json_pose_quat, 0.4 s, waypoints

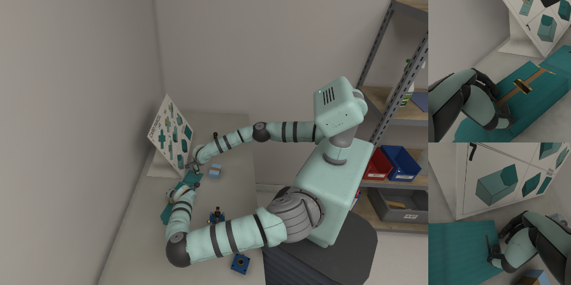R 599 -19 7, -11 7 -99, 82 -55 -13, 6, tips 15 27 90, 14 55 93, 5 37 62. L 539 180 31, 7 -37 -93, -99 -16 -1, 12, tips 15 -22 89, 15 -57 91, 6 -37 62. Base. Camera -22 689 958, 46 -64 -62, -80 -60 3
{"right": {"position": [0.599, -0.019, 0.007], "rotation": [0.059, -0.880, -0.470, 0.032], "gripper": 0.006, "thumb": [0.015, 0.027, 0.090], "index": [0.014, 0.055, 0.093], "middle": [0.005, 0.037, 0.062]}, "left": {"position": [0.539, 0.180, 0.031], "rotation": [0.121, 0.747, -0.636, 0.149], "gripper": 0.012, "thumb": [0.015, -0.022, 0.089], "index": [0.015, -0.057, 0.091], "middle": [0.006, -0.037, 0.062]}, "base": [0.000, 0.000, 0.000]}

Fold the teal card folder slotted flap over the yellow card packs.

{"right": {"position": [0.597, -0.013, 0.028], "rotation": [0.061, -0.879, -0.471, 0.033], "gripper": 0.004, "thumb": [0.014, 0.027, 0.091], "index": [0.015, 0.050, 0.091], "middle": [0.005, 0.037, 0.063]}, "left": {"position": [0.539, 0.180, 0.026], "rotation": [0.119, 0.748, -0.635, 0.151], "gripper": 0.010, "thumb": [0.014, -0.023, 0.090], "index": [0.015, -0.055, 0.090], "middle": [0.006, -0.037, 0.057]}}
